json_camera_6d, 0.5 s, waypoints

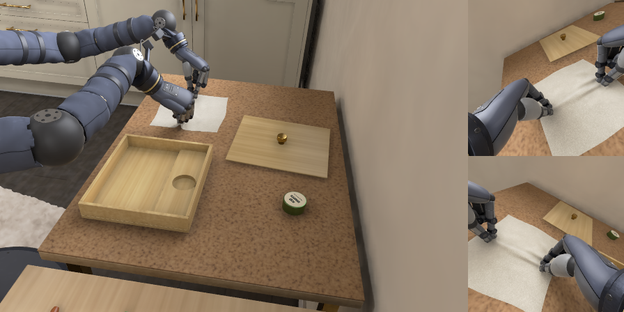R -140 -102 1015, -1 60 80, 100 8 -5, 0, tips 13 40 126, 17 50 125, 6 44 65, -10 42 57, -22 41 52. L -120 -189 1130, -8 93 36, -98 -13 13, 0, tips 15 -40 126, 19 -50 126, 6 -44 64, -10 -42 57, -22 -41 52. Base. Camera 557, 5 -79 -61
{"right": {"position": [-0.140, -0.102, 1.015], "rotation": [0.092, -0.796, 0.598, 0.996, 0.078, -0.050], "gripper": 0.000, "thumb": [0.013, 0.040, 0.126], "index": [0.017, 0.050, 0.125], "middle": [0.006, 0.044, 0.065], "ring": [-0.010, 0.042, 0.057], "little": [-0.022, 0.041, 0.052]}, "left": {"position": [-0.120, -0.189, 1.130], "rotation": [-0.171, 0.346, -0.922, -0.982, -0.135, 0.131], "gripper": 0.000, "thumb": [0.015, -0.040, 0.126], "index": [0.019, -0.050, 0.126], "middle": [0.006, -0.044, 0.064], "ring": [-0.010, -0.042, 0.057], "little": [-0.022, -0.041, 0.052]}, "base": [0.000, 0.000, 0.000]}

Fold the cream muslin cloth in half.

{"right": {"position": [-0.140, -0.099, 1.017], "rotation": [0.095, -0.796, 0.597, 0.995, 0.085, -0.045], "gripper": 0.045, "thumb": [0.015, 0.003, 0.122], "index": [0.015, 0.085, 0.124], "middle": [0.006, 0.044, 0.074], "ring": [-0.010, 0.041, 0.064], "little": [-0.021, 0.039, 0.058]}, "left": {"position": [-0.120, -0.186, 1.132], "rotation": [-0.169, 0.346, -0.923, -0.981, -0.146, 0.125], "gripper": 0.045, "thumb": [0.015, -0.004, 0.122], "index": [0.014, -0.084, 0.124], "middle": [0.006, -0.044, 0.075], "ring": [-0.010, -0.041, 0.063], "little": [-0.021, -0.039, 0.060]}, "base": [0.000, 0.000, 0.000]}
